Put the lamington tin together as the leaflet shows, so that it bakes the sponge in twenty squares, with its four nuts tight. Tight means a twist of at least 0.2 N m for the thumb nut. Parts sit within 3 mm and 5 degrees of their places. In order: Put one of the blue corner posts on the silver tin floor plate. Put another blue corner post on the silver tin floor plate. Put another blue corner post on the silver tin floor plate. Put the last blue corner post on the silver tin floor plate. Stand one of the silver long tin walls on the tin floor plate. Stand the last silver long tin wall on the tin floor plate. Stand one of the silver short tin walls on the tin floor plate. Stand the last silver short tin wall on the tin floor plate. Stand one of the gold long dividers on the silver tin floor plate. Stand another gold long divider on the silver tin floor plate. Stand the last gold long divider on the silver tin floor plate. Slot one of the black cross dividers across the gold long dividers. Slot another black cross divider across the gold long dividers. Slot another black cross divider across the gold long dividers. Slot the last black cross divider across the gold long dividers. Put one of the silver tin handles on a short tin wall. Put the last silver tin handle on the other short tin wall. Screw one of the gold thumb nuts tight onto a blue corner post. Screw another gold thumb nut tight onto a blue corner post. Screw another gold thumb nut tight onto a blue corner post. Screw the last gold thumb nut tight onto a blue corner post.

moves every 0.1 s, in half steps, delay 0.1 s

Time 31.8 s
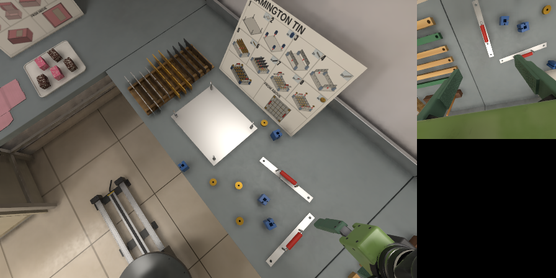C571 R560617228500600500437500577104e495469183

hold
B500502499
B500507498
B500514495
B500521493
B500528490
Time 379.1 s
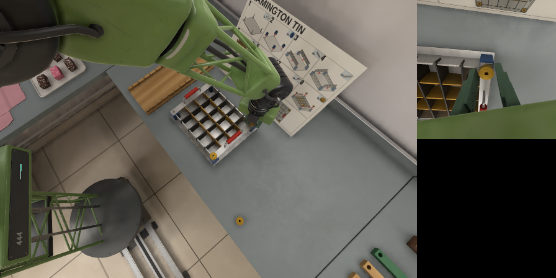C571 R526660317500600500590500457031e452513287

R500500500500418500500
R500500500500418500500
R500500500500418500500
R500500500500418500500
R500500500500418500500
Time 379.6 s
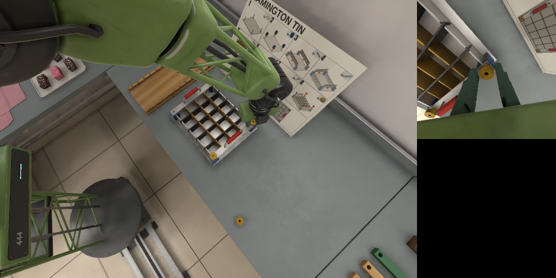C571 R526660317500600500592500538031e452513287

R500500500498420501500
R500500500498420501500
R500500500500418500500
R500500500500418500500
R500500500500418500500
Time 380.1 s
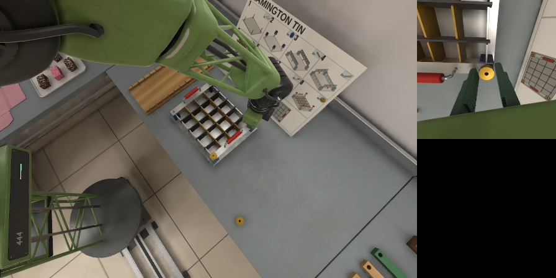C571 R526660317500600500548500588031e452513287

R500500500500418500500
R500500500500418500500
R500500500500420500500
R500500500500420500500
R500500500500418500500
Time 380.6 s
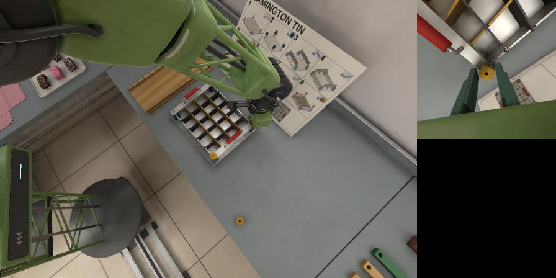C571 R526660317501600500467500594031e452513287

R500500500500418500500
R500500500500418500500
R500500500500418500500
R500500500500418500500
R500500500500420500500
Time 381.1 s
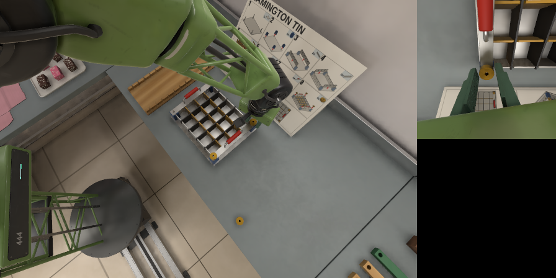C571 R526660317500600501411500545031e452513287

R500500500500420500500
R500500500500418500500
R500500500500418500500
R500500500500418500500
R500500500500418500500
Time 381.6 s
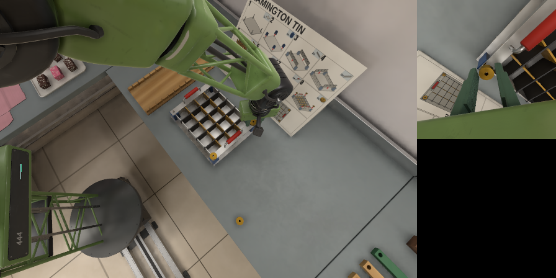C571 R526660317500600501404500472031e452513286

R500500500500418500500
R500500500500420500500
R500500500499420498500
R500502500499418498500
R498500501500424500500
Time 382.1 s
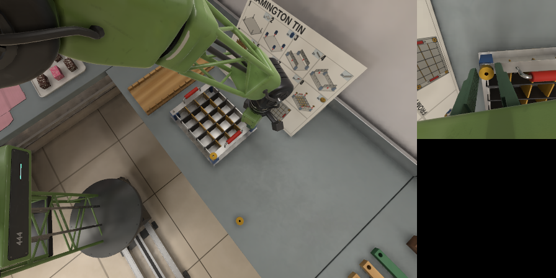C571 R526660317500600500450500414031e452513287

R500500500500434500500
R500500500500456500500
hold
R500500500500496500500
hold
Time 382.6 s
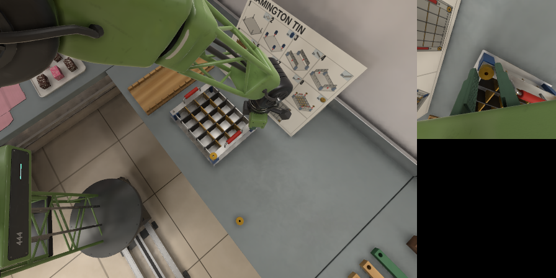C571 R526660317500600500488500401031e452513287

hold
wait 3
R500502500
hold
hold
hold
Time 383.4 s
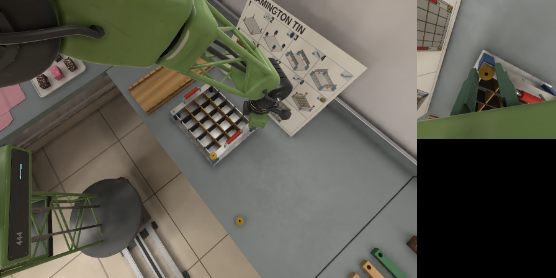C571 R526660317500600500489500401031e452513287

R500500500500500500483
hold
hold
hold
hold
hold
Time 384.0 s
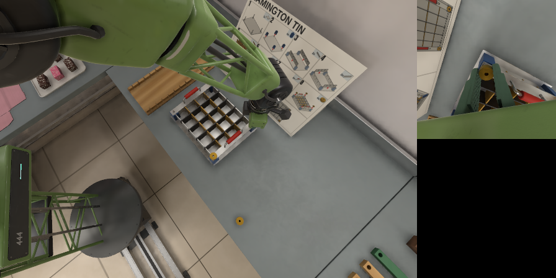C571 R526660317500600500489500401023e452513287

hold
hold
R500500500500526500500
R500500500500552500500
R500500500500570500500
R500500500500578500500
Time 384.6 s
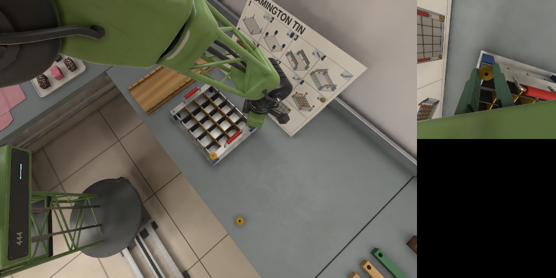C571 R526660317500600500458500409023e452513287

R500500500500582500500
R500500500500584500500
R500500500500584500500
R500500500500584500500
R500500500500584500500
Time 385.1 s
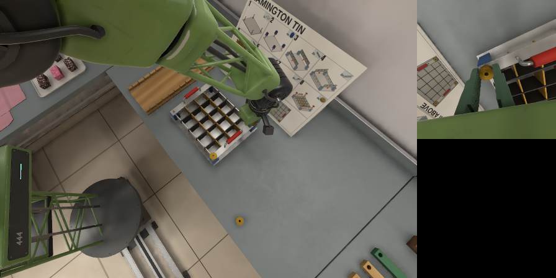C571 R526660318500600500409500458023e452513287

R500500500500584500500
R500500500500582500500
R500500500500582500500
R500498500500584500500
R500498500500584500500
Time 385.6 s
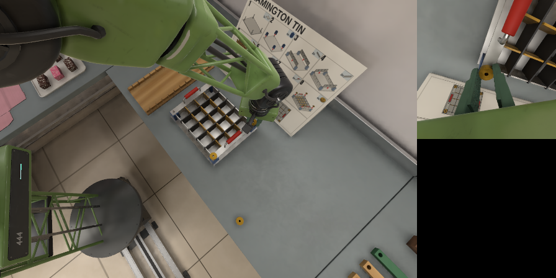C571 R526660318500600500408500540023e452513287

R500498500500584500500
R500498500500584500500
R500498500500584500500
R499498498500582500500
R499498498500582500500
